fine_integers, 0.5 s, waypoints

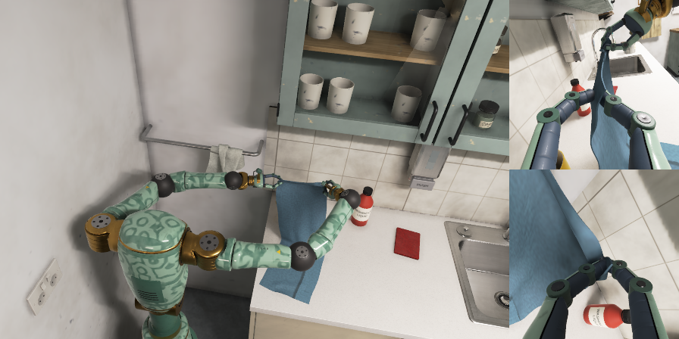R 394 -500 341, 78 44 -44, 61 -38 70, 0, tips 0 6 93, 0 8 98. L 393 -342 336, 19 -98 2, -94 -19 -27, 0, tips 0 6 97, 0 -4 96. Camera -732 -383 1307, 77 9 -64, 16 -99 5
39422,-49950,34089,19213,16148,15327,0,0,625,9323,0,804,9842,39264,-34159,33643,12182,-13214,15543,0,0,606,9674,0,-368,9552

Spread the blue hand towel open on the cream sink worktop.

43855,-50163,28497,17258,17219,12306,48,0,3104,6385,0,-3385,3731,43975,-33991,28196,14142,-12948,15801,24,0,-3162,6017,0,3429,4249
